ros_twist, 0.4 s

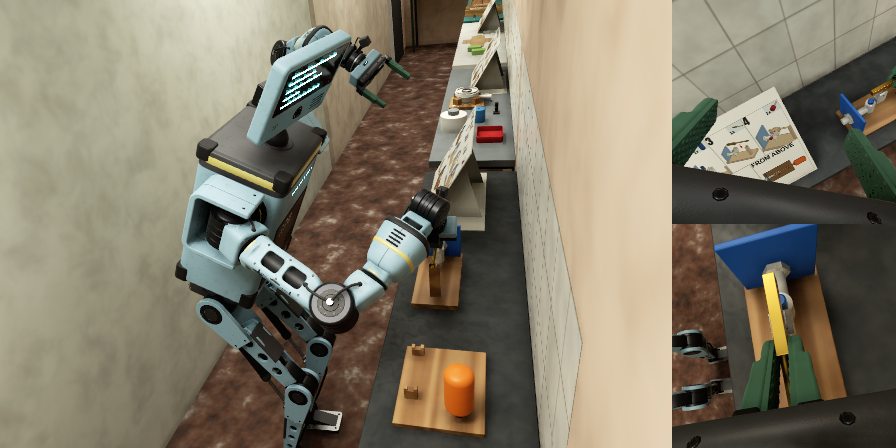R 527 -54 140, -1 57 -82, 100 1 0, 9. L 387 255 459, 80 -21 -56, -49 -76 -43, 110. Base. Camera 663 -1197 887, -29 82 -50, 96 26 -13

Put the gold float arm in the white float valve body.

right_twist: {linear: {x: 0.001, y: 0.003, z: -0.028}, angular: {x: -0.01, y: -0.02, z: 0.00}}
right_gripper: {position: 0.000}
left_twist: {linear: {x: 0.000, y: 0.000, z: 0.000}, angular: {x: 0.00, y: 0.00, z: 0.00}}
left_gripper: {position: 0.110}
cmd_vel: {linear: {x: 0.000, y: 0.000}, angular: {z: 0.000}}
